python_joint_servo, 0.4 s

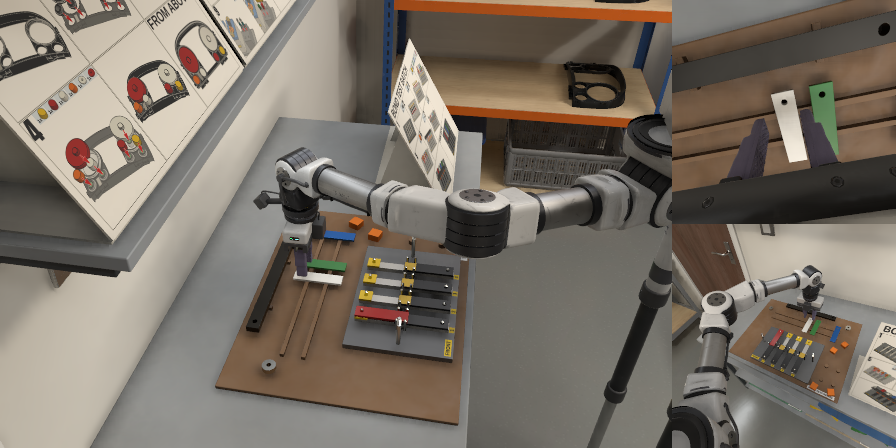R joints -40 97 100 75 80 82 -34, 851 35 57, -1 0 -100, 1 -100 0, 34. Torso joints 654. Base. Camera 573 1006 915, 17 -78 -60, -98 -20 -2
arm.servo_j([-0.701, 1.700, 1.751, 1.315, 1.397, 1.437, -0.595])
arm.gripper.move(0.034)
torso.move(0.654)
base.move(0.000, 0.000, 0.000)

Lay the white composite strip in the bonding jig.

arm.servo_j([-0.699, 1.693, 1.756, 1.316, 1.405, 1.426, -0.595])
